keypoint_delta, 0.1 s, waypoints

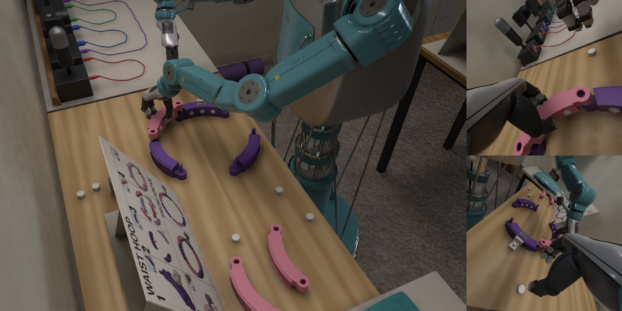R -192 771 1215, 0 100 1, 10 1 -100, 53, tips 15 13 125, 21 80 125, 4 81 126. L -221 841 1019, 5 100 -3, 91 -6 -41, 27, tips 15 -23 124, 22 -65 125, 4 -65 125. Base. Camera 897, 0 70 71, 100 0 0

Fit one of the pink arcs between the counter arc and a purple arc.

R499500500501499495500499504t500500500i500499500m499499500 L500504500487501506513499494t504464486i498522491m501512495 B500500500
